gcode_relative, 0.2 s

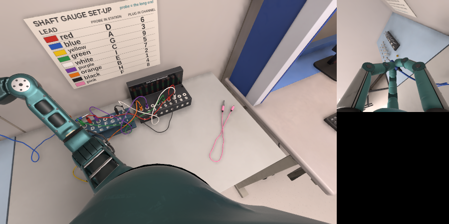R 397 539 1190, -27 84 -47, 17 -43 -88, 3, tips 0 -3 146, 12 7 151, -12 7 151. Base. Camera 100 -14 1557, 55 -11 -83, -20 -98 0

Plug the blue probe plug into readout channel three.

G91 G1 X-0.6 Y-7.8 Z36.9 A2.2 B-0.4 C1.3 S0.0
